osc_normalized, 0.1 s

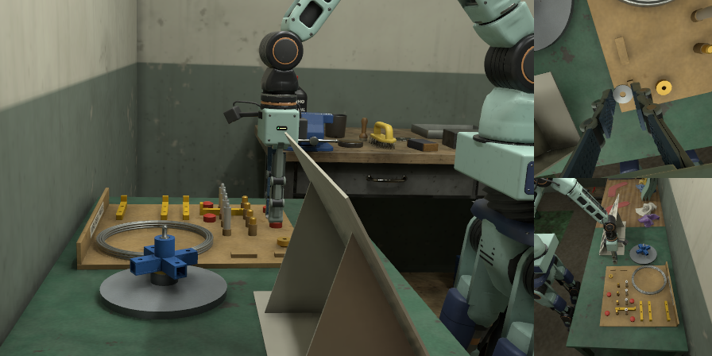R 493 42 957, 0 0 -100, 2 -100 0, 27. Base. Camera 640 1147 1249, -12 -97 -21, -99 11 4

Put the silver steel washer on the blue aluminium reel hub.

[0.073, 0.031, 0.026, 0.000, 0.000, 0.000, 0.72, 0.000, 0.000, 0.000]
